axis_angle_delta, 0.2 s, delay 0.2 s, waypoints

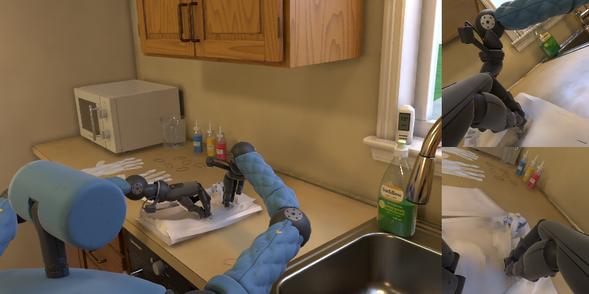R 768 -217 945, -1 21 -98, 100 6 0, 0, tips 17 39 125, 24 50 125, 6 50 126, -13 40 67. L 677 -163 949, 23 -50 -84, -35 76 -55, 0, tips 16 -45 123, 24 -51 125, 6 -46 123, -13 -41 61. Camera -446 -391 1499, 94 14 -29, 14 -99 -5

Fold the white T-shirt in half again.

right position: 0.2 0.2 1.8; rotation: -0.84 -0.19 0.51 0.6; thumb: 0.5 3.7 -1.9; index: -0.1 -1.9 -0.9; middle: 0.0 -1.9 -1.2; ring: 0.0 0.0 -0.7
left position: 0.1 0.3 1.8; rotation: 0.02 -0.23 -0.97 0.5; thumb: 0.6 -3.4 -1.8; index: -0.1 2.0 -1.0; middle: 0.0 1.1 -0.7; ring: 0.0 -0.2 -0.4
